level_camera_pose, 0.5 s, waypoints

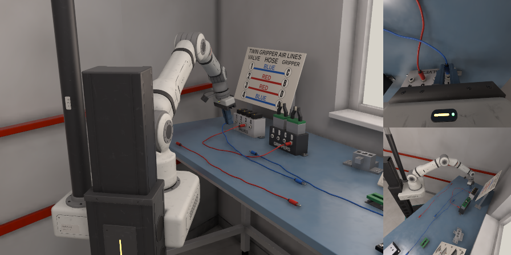R 157 486 1764, 23 97 12, -47 0 88, 11. Base. Camera 539, -1 28 96, 100 2 0
R539622691523597512453500588011 B500500500

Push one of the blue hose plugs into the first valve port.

R541622692523597512453500588000
